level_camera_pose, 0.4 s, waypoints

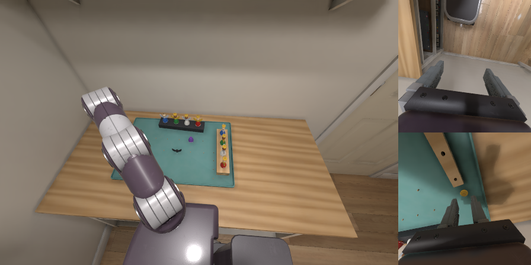R -376 738 546, 6 98 20, -97 1 25, 31. L -467 522 -132, 0 100 0, -7 0 -100, 94. Base. Head -86 52. Camera 1596, 0 79 61, 100 0 0
R406684387506598520403501525031 L383630217500600500493500400094 B500500500 E500500

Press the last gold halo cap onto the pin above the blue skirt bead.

R406686387505598520403500525031 E501500
